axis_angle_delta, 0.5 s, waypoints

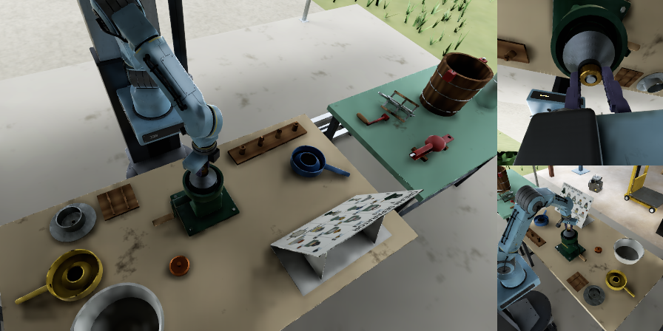R 534 23 236, 0 1 -100, 47 -88 -1, 29. Base. Camera 1032 -191 973, -48 36 -80, 50 86 9

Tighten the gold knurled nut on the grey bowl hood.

position: 1.6 -0.3 0.0; rotation: 0.00 0.01 -1.00 62.4; gripper: 1.5
base: 0.0 0.0 0.0
